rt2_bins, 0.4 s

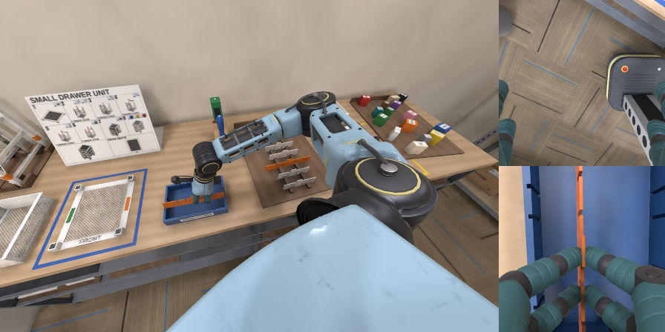R 434 -99 856, 19 23 -95, 87 -49 5, 0, tips 19 -5 130, 19 7 131, -19 7 131, -19 -6 131. L 377 427 1142, 0 0 -100, 0 -100 0, 112, tips 19 66 131, 19 -66 131, -19 -66 131, -19 66 131. Base. Head -41 53. Camera 108 -47 1404, 45 -40 -80, -66 -75 0

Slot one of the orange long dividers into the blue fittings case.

0 126 130 126 129 127 133 255 128 128 128 128 128 128 128 128 128 128 128 128 128 128 128 128 128 128 0 128 128 128 128 128 128 128 128 128 128 128 128 128 128 128 128 128
